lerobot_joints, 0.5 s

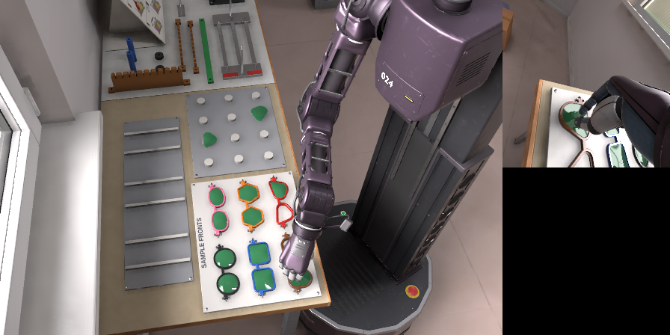R joints 13 6 -51 94 1 -62 22, 401 96 25, 1 1 -100, 84 54 1, 0, tips 13 29 105, 14 46 105, 6 36 62, -8 34 55, -18 33 50. Torso joints 785. Base. Camera 761 428 1119, -32 -48 -82, -83 55 1
{"j1.pos": 13.1, "j2.pos": 5.7, "j3.pos": -51.1, "j4.pos": 94.2, "j5.pos": 0.9, "j6.pos": -62.4, "j7.pos": 21.8, "grip.pos": 0, "thumb_x.pos": 12.8, "thumb_y.pos": 28.8, "thumb_z.pos": 104.5, "index_x.pos": 13.9, "index_y.pos": 46.2, "index_z.pos": 105.3, "middle_x.pos": 5.7, "middle_y.pos": 36.5, "middle_z.pos": 61.9, "ring_x.pos": -8.1, "ring_y.pos": 34.0, "ring_z.pos": 55.1, "little_x.pos": -18.1, "little_y.pos": 32.7, "little_z.pos": 50.4, "t1.pos": 784.6, "forward.pos": 0.0, "left.pos": 0.0, "turn_left.pos": 0.0}

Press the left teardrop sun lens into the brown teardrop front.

{"j1.pos": 13.1, "j2.pos": 5.3, "j3.pos": -51.1, "j4.pos": 91.5, "j5.pos": 0.7, "j6.pos": -60.1, "j7.pos": 21.8, "grip.pos": 0, "thumb_x.pos": 12.6, "thumb_y.pos": 32.6, "thumb_z.pos": 104.0, "index_x.pos": 13.8, "index_y.pos": 47.5, "index_z.pos": 104.9, "middle_x.pos": 5.7, "middle_y.pos": 36.5, "middle_z.pos": 61.6, "ring_x.pos": -8.1, "ring_y.pos": 34.0, "ring_z.pos": 54.6, "little_x.pos": -18.1, "little_y.pos": 32.7, "little_z.pos": 50.5, "t1.pos": 784.2, "forward.pos": 0.0, "left.pos": 0.0, "turn_left.pos": 0.0}
